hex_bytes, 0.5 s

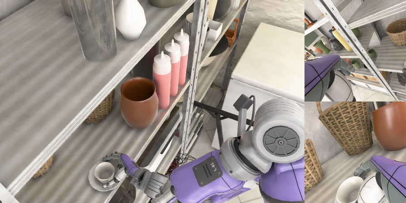R -164 871 445, -83 56 -4, -5 0 100, 81, tips 15 -1 125, 23 96 126, 7 94 126, -10 41 62. L 62 494 201, 0 100 0, 97 0 26, 96, tips 15 12 123, 21 -106 124, 4 -106 125, -13 -107 122. Camera 2024, -1 75 66, 100 1 0

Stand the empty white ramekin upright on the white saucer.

84D8076EE8008008002518008008008047E580180080080080180D818800800800800800800000800800800800800800800800800800800800
